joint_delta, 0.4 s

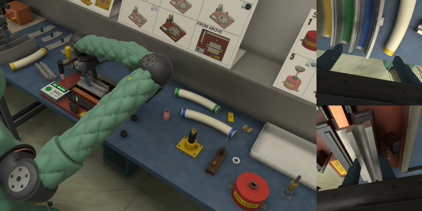R joints 123 18 -107 112 -66 88 -7, 606 56 113, 4 -25 -97, 100 5 3, 38. L joints -54 86 81 114 99 -116 23, 506 652 167, 0 0 -100, 0 -100 0, 110. Torso joints 472. Camera -112 -808 992, 62 40 -68, 60 -79 8

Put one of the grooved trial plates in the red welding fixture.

R486495493495498500498463 L500499500501500501500500 T501
